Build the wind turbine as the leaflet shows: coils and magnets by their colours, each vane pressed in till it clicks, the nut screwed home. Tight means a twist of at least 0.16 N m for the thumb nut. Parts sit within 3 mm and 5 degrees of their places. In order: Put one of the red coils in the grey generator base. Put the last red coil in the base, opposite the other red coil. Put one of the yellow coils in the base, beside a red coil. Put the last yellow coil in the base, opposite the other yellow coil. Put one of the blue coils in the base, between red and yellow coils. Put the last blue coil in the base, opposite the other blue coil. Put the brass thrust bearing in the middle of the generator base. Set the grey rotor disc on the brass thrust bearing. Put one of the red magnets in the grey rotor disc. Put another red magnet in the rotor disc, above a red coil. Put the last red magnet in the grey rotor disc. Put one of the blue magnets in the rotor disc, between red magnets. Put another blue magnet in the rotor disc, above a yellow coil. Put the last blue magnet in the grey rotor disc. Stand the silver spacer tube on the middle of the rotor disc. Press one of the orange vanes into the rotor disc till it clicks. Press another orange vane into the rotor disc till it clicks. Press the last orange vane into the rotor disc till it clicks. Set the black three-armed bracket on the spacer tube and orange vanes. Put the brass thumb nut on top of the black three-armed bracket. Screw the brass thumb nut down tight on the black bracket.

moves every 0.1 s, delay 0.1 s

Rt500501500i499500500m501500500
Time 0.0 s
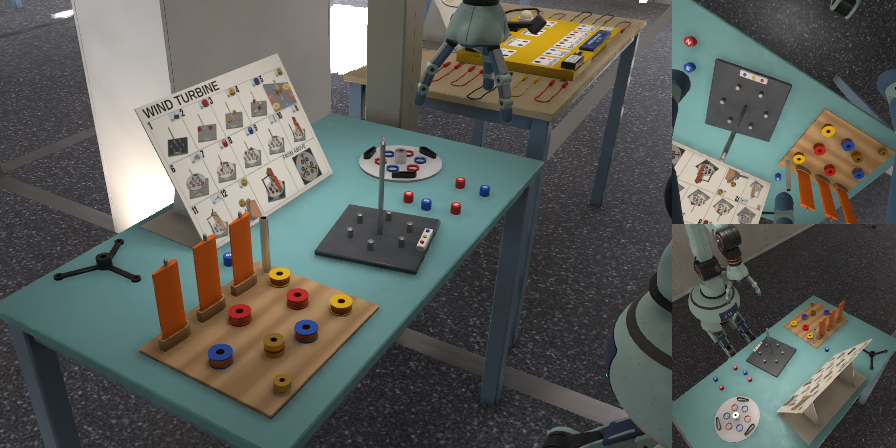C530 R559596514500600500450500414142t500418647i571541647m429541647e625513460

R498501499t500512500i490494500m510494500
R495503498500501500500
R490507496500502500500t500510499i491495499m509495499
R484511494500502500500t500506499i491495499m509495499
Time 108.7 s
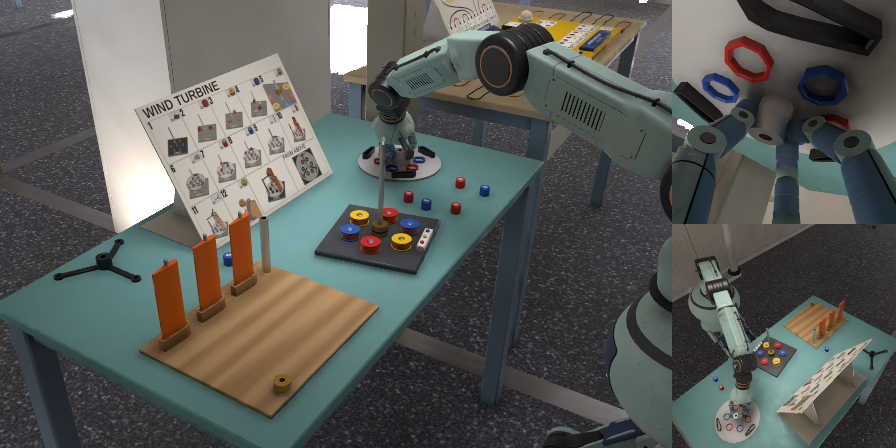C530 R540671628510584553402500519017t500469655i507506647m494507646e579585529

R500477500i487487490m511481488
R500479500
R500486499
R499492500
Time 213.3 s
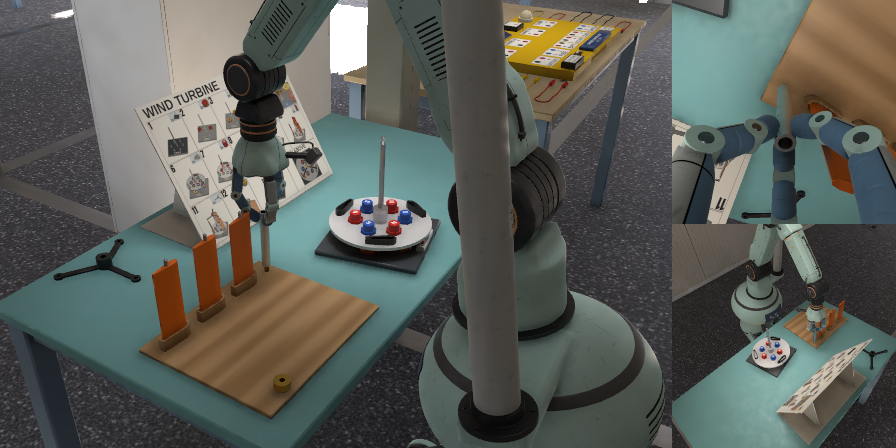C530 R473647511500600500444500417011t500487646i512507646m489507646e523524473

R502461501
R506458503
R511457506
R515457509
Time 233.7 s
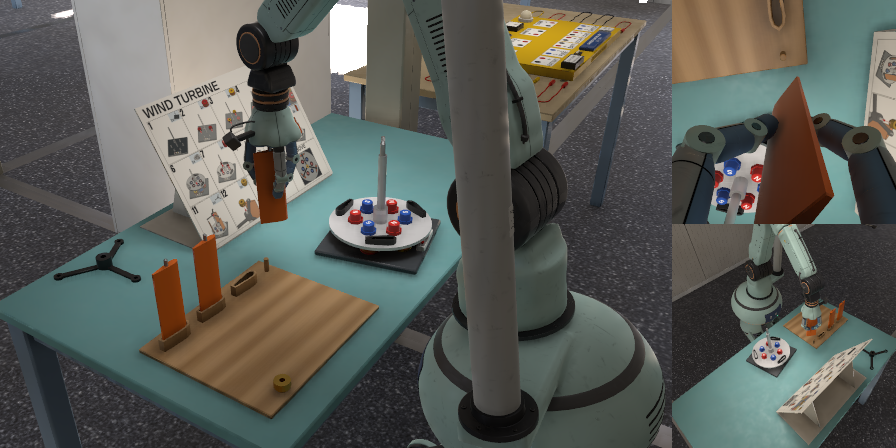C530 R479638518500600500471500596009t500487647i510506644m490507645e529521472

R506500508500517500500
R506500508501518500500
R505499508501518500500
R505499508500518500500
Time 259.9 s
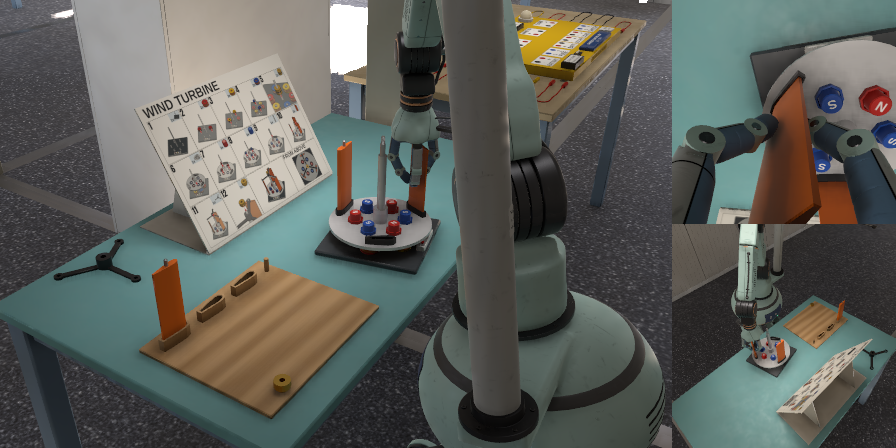C530 R543651551503600503414504450008t500487647i507506645m489506645e542524490

R500503500
R500503500
R500503500
R500503499
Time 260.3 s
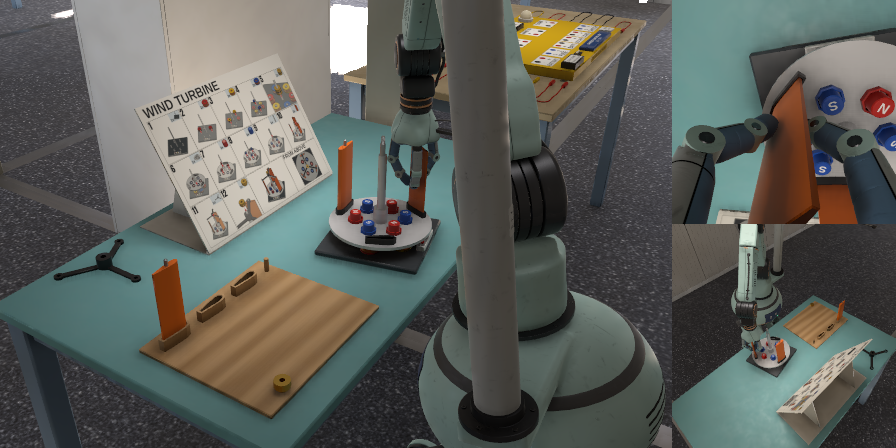C530 R543652551503600503414505450008t500486647i507506645m489506645e542525490

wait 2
R500501500
R500499500
R500497500
R500497500
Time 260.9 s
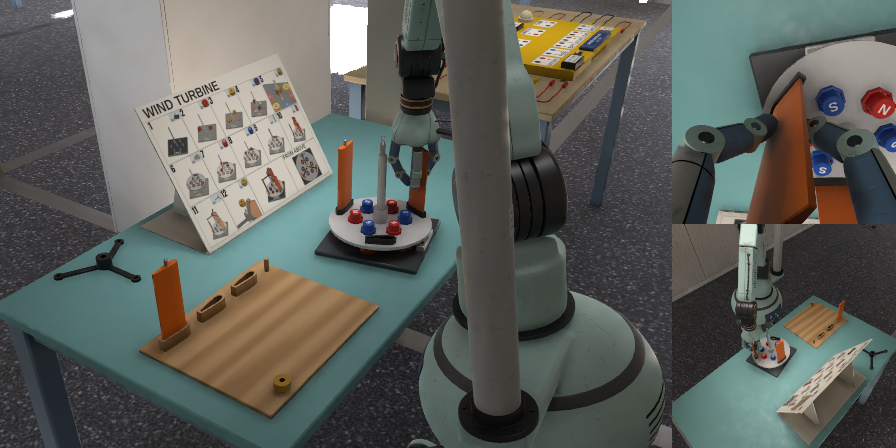C530 R543652551503600503414504450008t500486647i507506645m489506645e542525491

R500497500
hold
hold
hold
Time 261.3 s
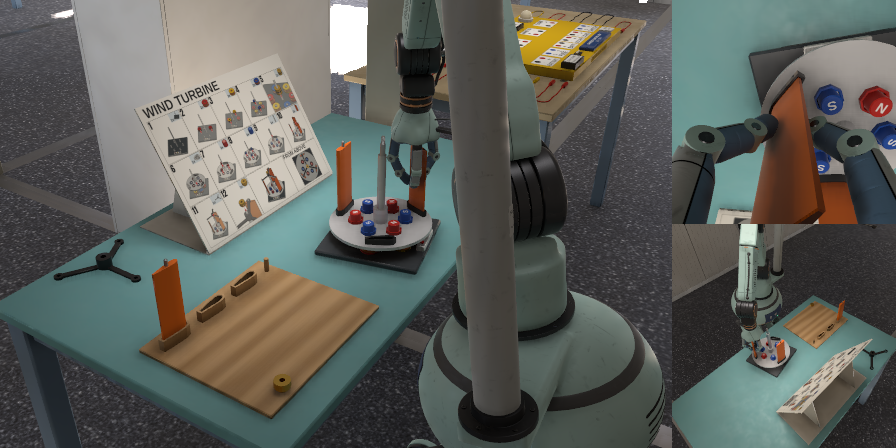C530 R543651551504600503414505450008t500487647i507506645m489506645e542524490

hold
R501500501t500511495i497495498m503495498
R501501501t500499500i499500500m501500500
R500501500t500498500i502501500m498501500
Rt500496500i504501500m496501500
Rt500490499i512505500m489505500
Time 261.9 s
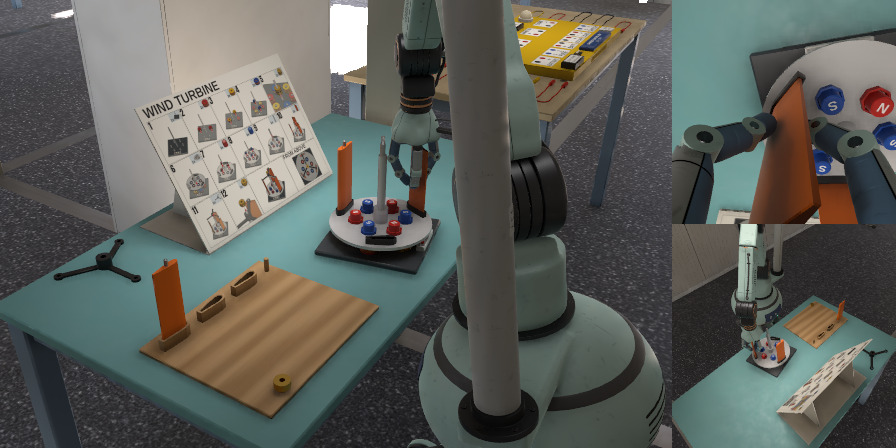C530 R543651551503600503414505450011t500484647i507508646m489508645e542525490

Rt500484499i518508501m484508501
Rt500489499m489506501
Rt500495500i509504501
Rt500496500i507503500m495503500
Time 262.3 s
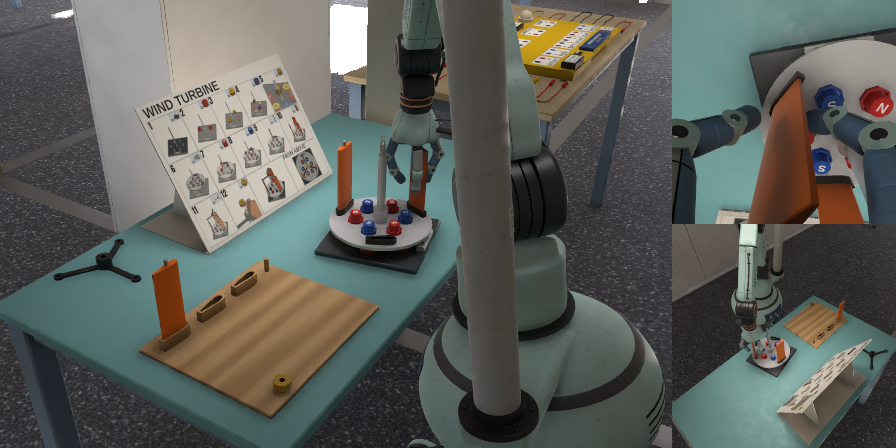C530 R543651551503600503414505450041t500470646i523514646m475514646e542524490

R500496500t500494500i506503500m494503500
R500491500m495503501
R500483500
R500476500
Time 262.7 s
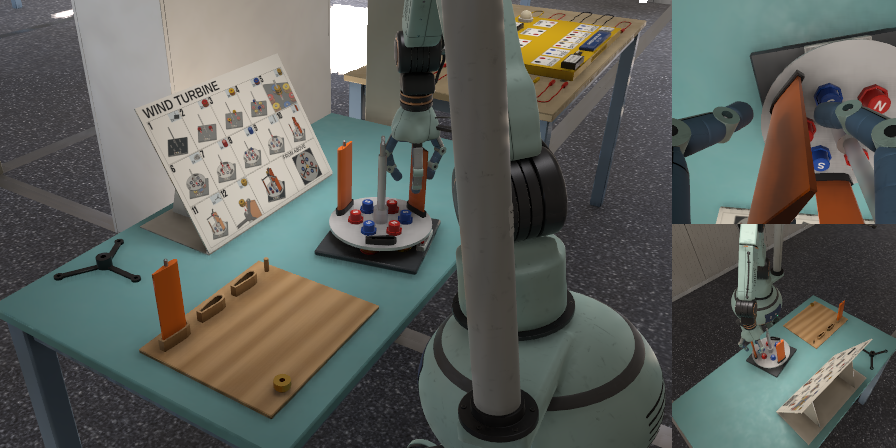C530 R543650551503600503414505450054t500464646i530518646m470517646e542524489

R501468500
R501461500
R501456500
R500456500
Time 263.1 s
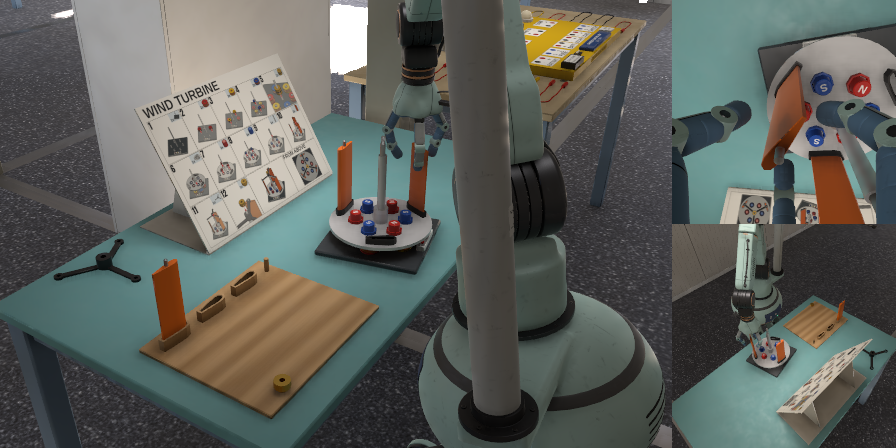C530 R543636551503600503414505450056t500464646i531518646m469518647e544520480

R498456499
R494459496
R483471487499504500500
R472486478499509501500
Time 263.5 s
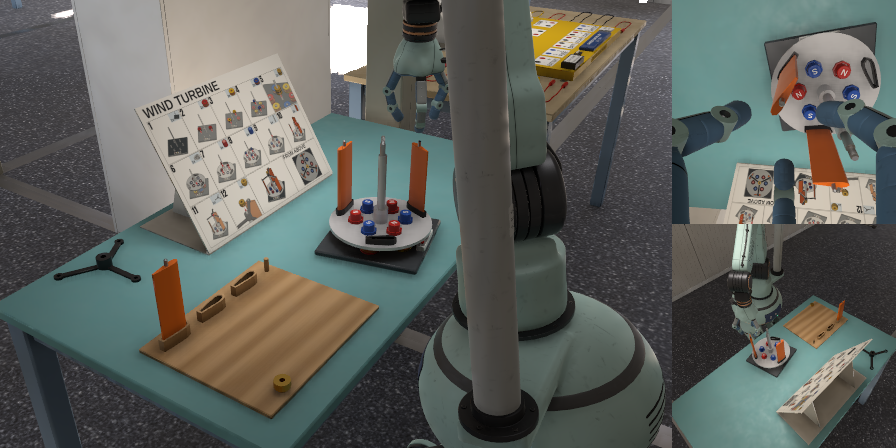C530 R542617550503600504414505450056t500464646i531518646m469518647e545516469

R467494472499510501500
R466498470499510502500
R465499471498510502500
R466499472498510502500
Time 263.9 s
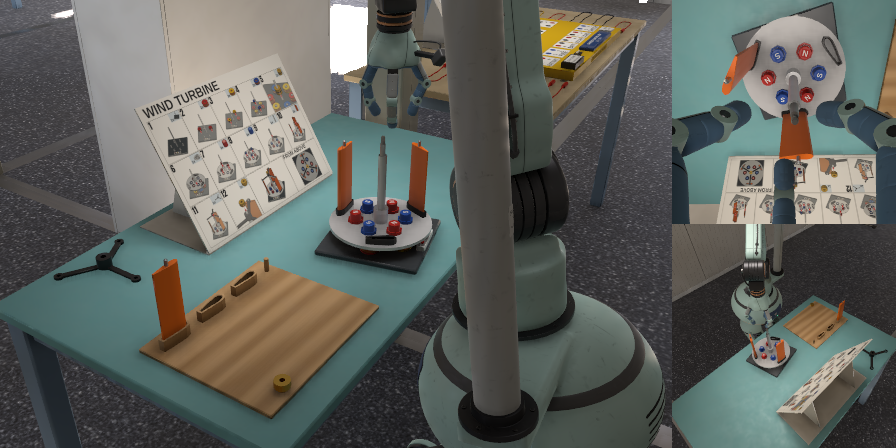C530 R529612539503600502407503463056t500464646i531518646m469518647e546514460

R465500471499509502500
R466502470499509502500
R466503469499510502500
R465504471499511501500
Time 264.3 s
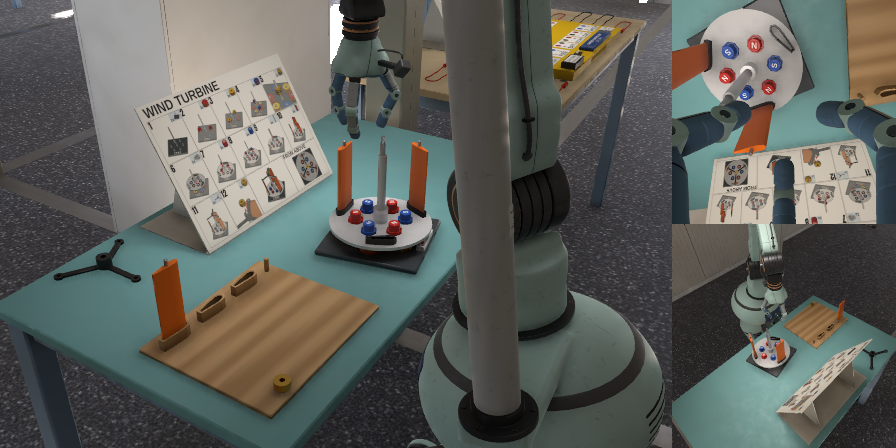C530 R514612526501600501403501476056t500464646i531518646m469518647e548513454

R464505471499511501500
R465506471499511501500
R466506471499511501500
R466506471499511501500
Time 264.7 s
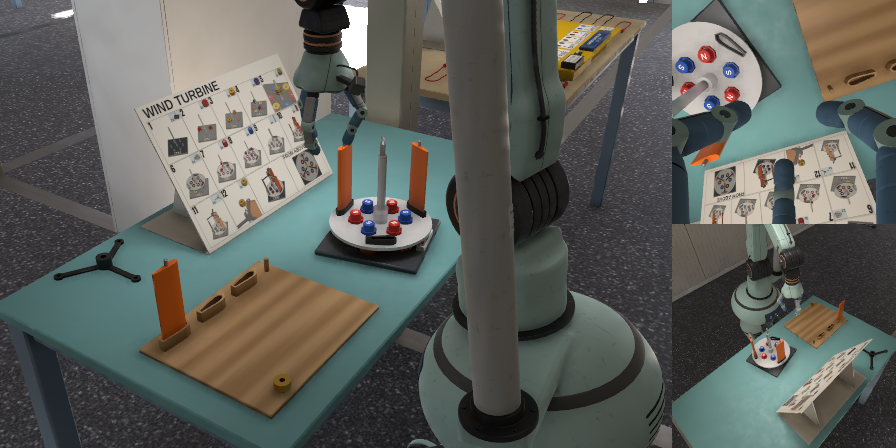C530 R498614513501600501400501493056t500464646i531518646m469518647e549513453

R466507471499511501500
R466507470499511501500
R466507471499511501500
R465507471500511501500
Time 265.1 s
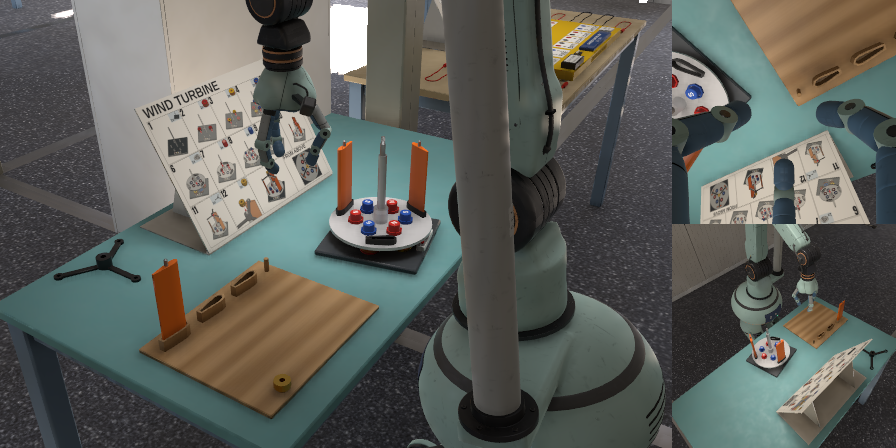C530 R484617500501600500400501509056t500464646i531518646m469518647e547514456

R464507470500511501500
R465506470499511501500
R466506471499511501500
R466507471499511501500
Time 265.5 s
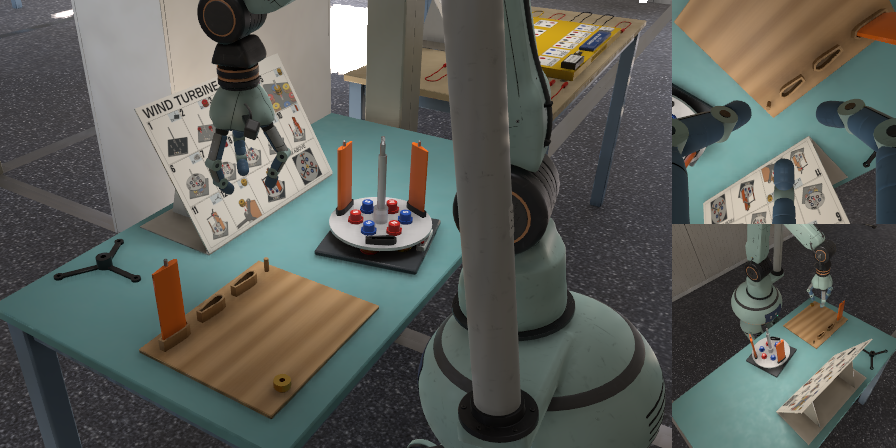C530 R469619487501600501403501526056t500464646i531518646m469518647e540515458

R466510471499511501500
R467514472499511501500
R468518474499509501500
R470521476500507501500
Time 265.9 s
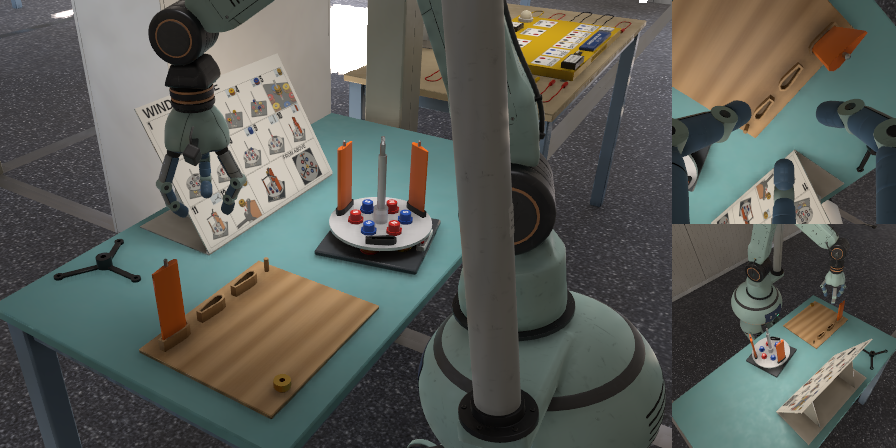C530 R454623474500600500409500542056t500464646i531518646m469518647e529519459

R475520481500506501500
R481517485499505501500
R488512490499504501500
R493507494
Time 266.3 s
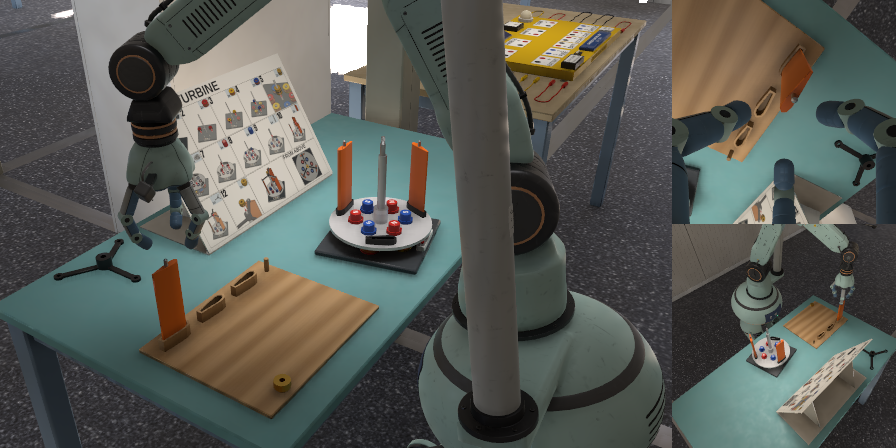C530 R444631465500600500414500550056t500464646i531518646m469518647e517524459

R497503498500501500500
hold
hold
hold
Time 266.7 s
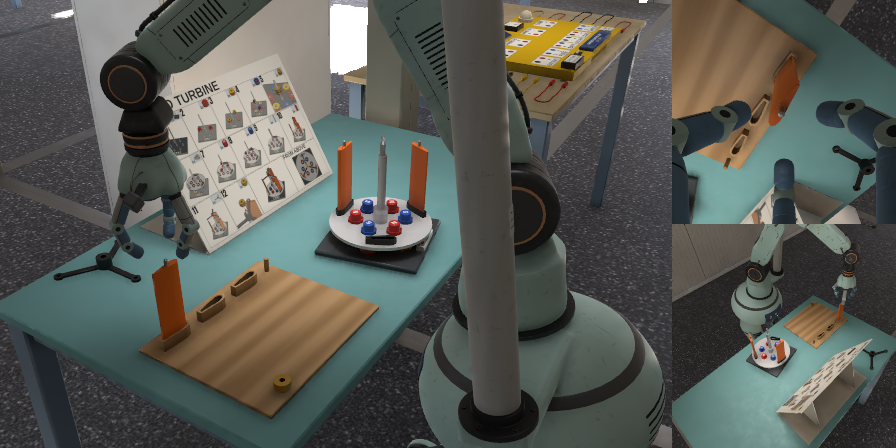C530 R442633464500600500415500552056t500464646i531518646m469518647e515525458

R500503500
R501507500
R501514500
R500520500
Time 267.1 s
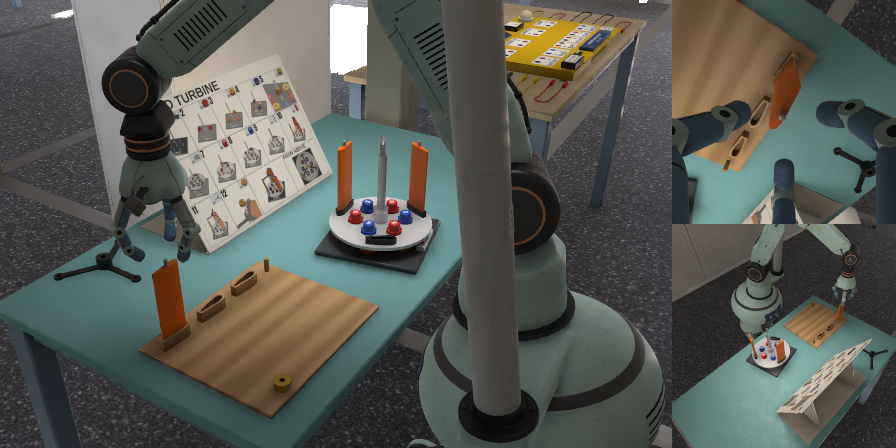C530 R442635464500600500415500552056t500464646i531518646m469518647e515525459

R500526500
R500530500
R500533500
R500532499
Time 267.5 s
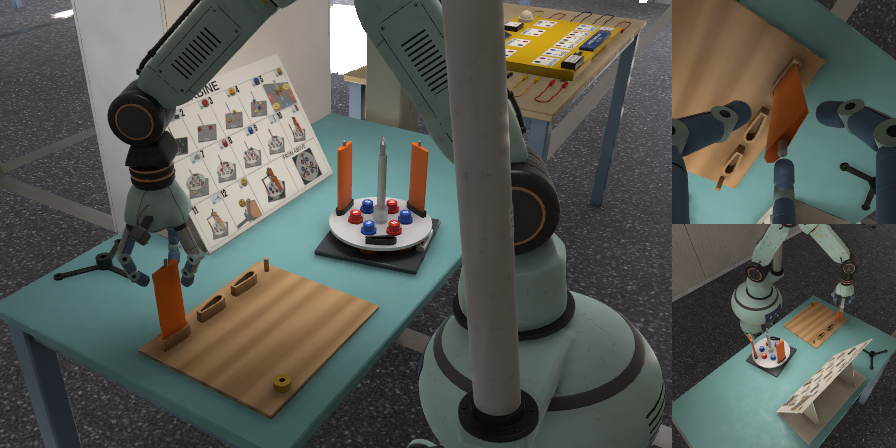C530 R442647464500600500415500552056t500464646i531518646m469518647e509528459

R500528499
R500522499
R501516500
R501509500
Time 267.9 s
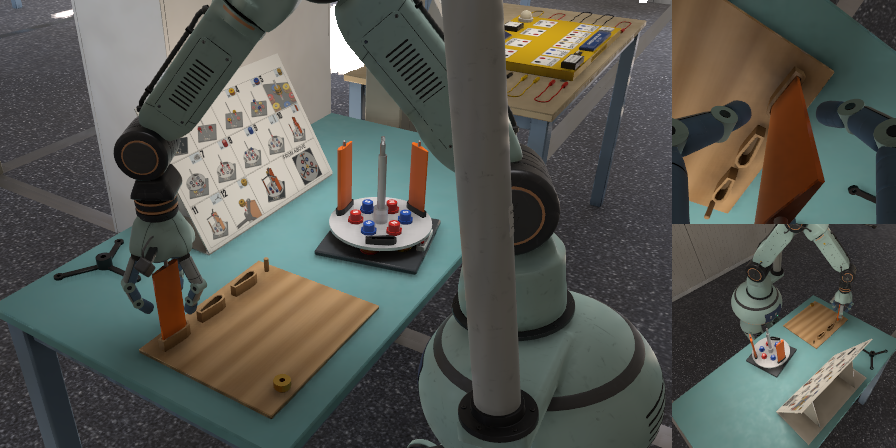C530 R442659464500600500415500552056t500464646i531518646m469518647e502533460

R500504500
hold
hold
Rt500504500i496497500m505497500
hold
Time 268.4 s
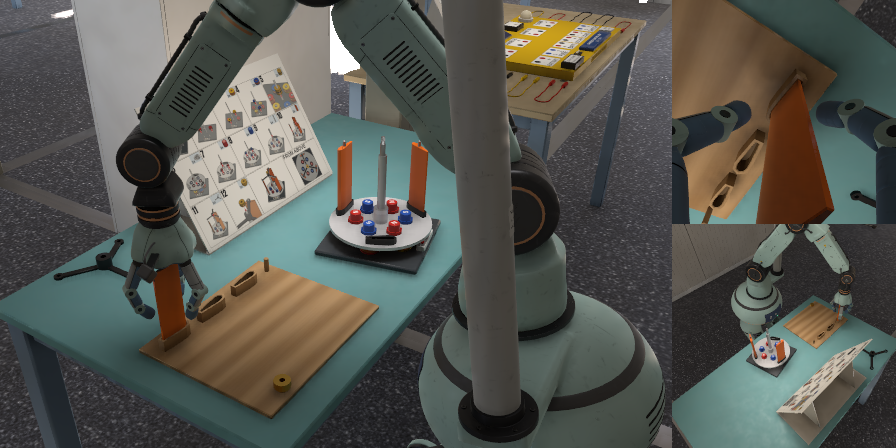C530 R442661464500600500415500552056t500464646i531518646m469518647e501534460

Rt500504500i496498500m505497499
Rt500504500i496498500m505497499
Rt500504500i496498500m504497500
Rt500504500i496498500m504498500
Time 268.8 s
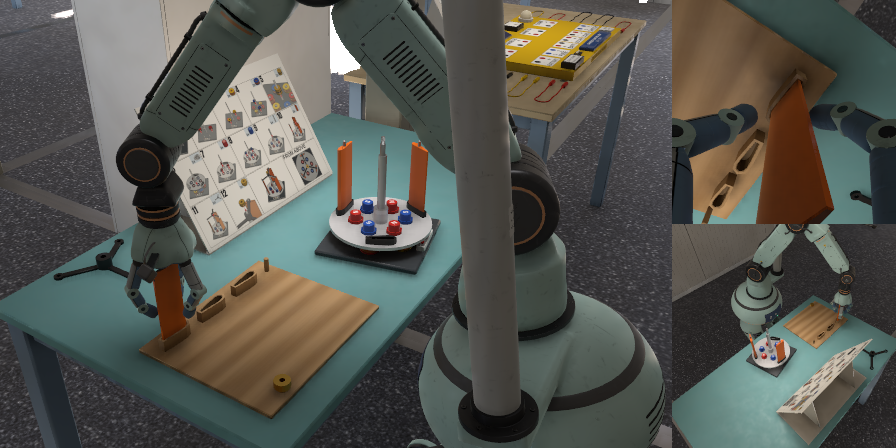C530 R442660464500600500415500552043t500470646i526515646m475514646e501534460

Rt500504500i496498500m504498500
Rt500504500i496498500m504498500
Rt500504500i496497500m504498500
Rt500504500i496497500m504498500
